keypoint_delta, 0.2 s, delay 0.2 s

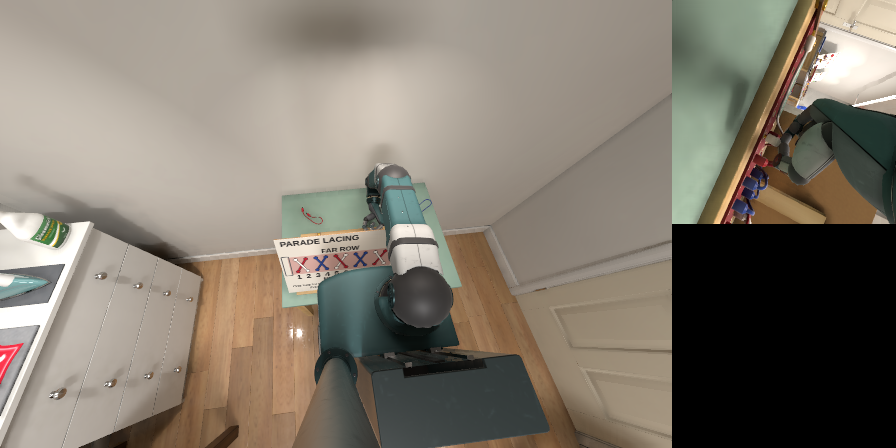R 138 914 414, -59 43 -68, 76 1 -65, 0, tips 17 39 106, 19 50 107, 7 45 63. Base. Head -6 63. Camera 965, 0 89 45, 100 0 0

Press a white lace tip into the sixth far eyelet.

R500505499498501502504501497t502507496i502494497m500500500 B500500500
